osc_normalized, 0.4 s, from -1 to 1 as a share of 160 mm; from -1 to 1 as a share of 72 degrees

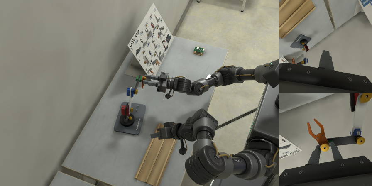R 730 -85 210, 98 22 3, -22 97 11, 34. L 509 302 347, 76 7 -64, 43 68 59, 0. Base. Camera 179 1030 1657, 29 -55 -78, -90 -43 -3

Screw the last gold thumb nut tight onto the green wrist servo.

[0.000, -0.002, 0.001, -0.656, -0.144, -0.024, 0.38, 0.000, 0.000, 0.000, 0.000, 0.000, 0.000, 0.98, 0.000, 0.000, 0.000]
